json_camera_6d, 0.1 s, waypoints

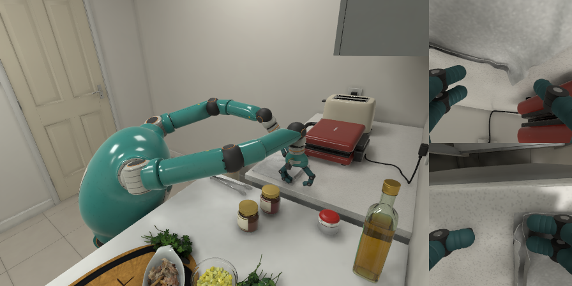R 346 170 1006, 14 92 38, -76 -15 64, 48, tips 0 -33 130, 12 32 131, -12 32 131. L 368 61 1109, 61 79 8, 35 -37 86, 70, tips 0 44 144, 12 -43 145, -12 -43 145. Camera 614, -7 -90 -43
{"right": {"position": [0.346, 0.170, 1.006], "rotation": [-0.639, 0.374, -0.672, -0.756, -0.146, 0.638], "gripper": 0.048, "thumb": [0.000, -0.033, 0.130], "index": [0.012, 0.032, 0.131], "middle": [-0.012, 0.032, 0.131]}, "left": {"position": [0.368, 0.061, 1.109], "rotation": [-0.709, 0.497, 0.500, 0.352, -0.366, 0.862], "gripper": 0.070, "thumb": [0.000, 0.044, 0.144], "index": [0.012, -0.043, 0.145], "middle": [-0.012, -0.043, 0.145]}}

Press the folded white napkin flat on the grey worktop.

{"right": {"position": [0.349, 0.170, 1.003], "rotation": [-0.632, 0.381, -0.675, -0.760, -0.136, 0.636], "gripper": 0.048, "thumb": [0.000, -0.033, 0.130], "index": [0.012, 0.031, 0.131], "middle": [-0.012, 0.032, 0.131]}, "left": {"position": [0.366, 0.063, 1.108], "rotation": [-0.739, 0.532, 0.413, 0.275, -0.322, 0.906], "gripper": 0.069, "thumb": [0.000, 0.044, 0.144], "index": [0.012, -0.043, 0.145], "middle": [-0.012, -0.043, 0.145]}}
